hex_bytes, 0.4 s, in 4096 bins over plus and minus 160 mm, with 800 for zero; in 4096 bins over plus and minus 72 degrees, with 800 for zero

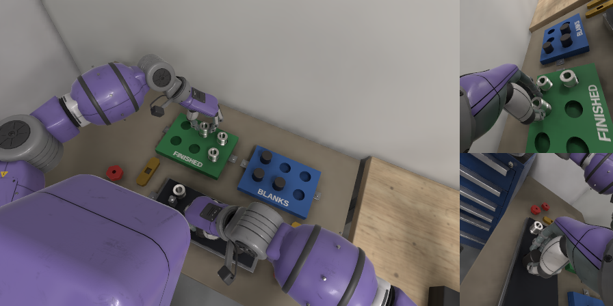R -20 640 153, 0 100 0, -82 -1 57, 23, tips 15 27 124, 24 64 125, 6 66 125, -10 42 56. L -28 655 445, 0 100 0, -100 0 -6, 22, tips 15 -27 124, 24 -64 126, 7 -66 125, -10 -42 56. Camera 709, 6 87 48, 100 -7 0

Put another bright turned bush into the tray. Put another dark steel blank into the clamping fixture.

800805824800800800EB1800800800800800800800800800800800800800800800800800800ECA800800800800800800800800800800800800
